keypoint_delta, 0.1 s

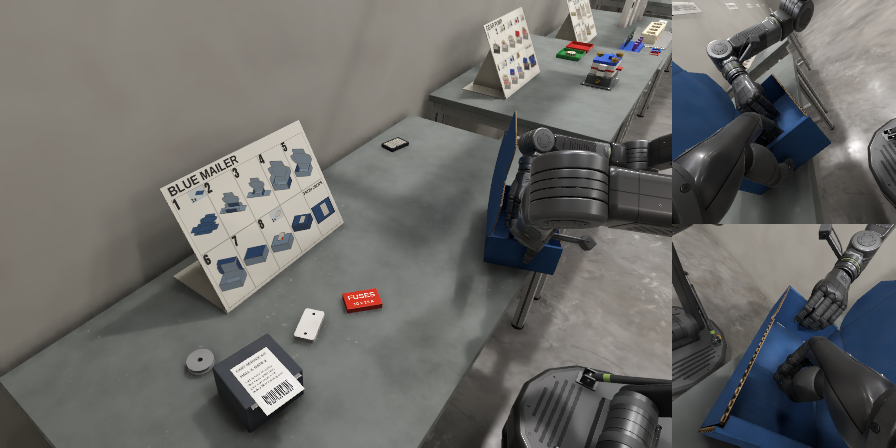R 510 753 1013, -4 99 -10, -34 -11 -93, 0, tips 14 45 123, 22 50 125, 5 49 125, -13 51 122, -28 89 109. L 464 727 854, 7 98 16, -38 18 -91, 21, tips 15 -35 123, 21 -71 125, 4 -70 124, -12 -68 121, -28 -71 109. Base. Camera 1550, 0 60 80, 100 -1 0

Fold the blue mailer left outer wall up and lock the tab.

R500507499502499501502499501t504523489i497486493m500493497r500501500l501500500 L501501500506497515493503485t501490497i500507498m500504499r499500501l500501500 B500500500
